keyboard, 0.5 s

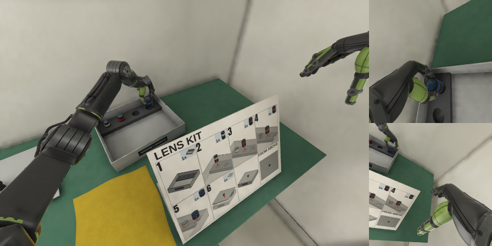R 337 192 304, -1 100 1, -28 -1 96, 96, tips 15 -12 123, 21 106 124, 4 106 125, -13 107 122, -28 104 102. L -183 453 587, -1 100 -1, -38 -1 -92, 34, tips 15 -22 124, 24 -70 125, 6 -72 125, -10 -42 56, -22 -42 51. Base. Camera 530, 0 73 68, 100 0 0

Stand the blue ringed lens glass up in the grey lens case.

L> d2 f5 s2 x15 middle 0 1 -1
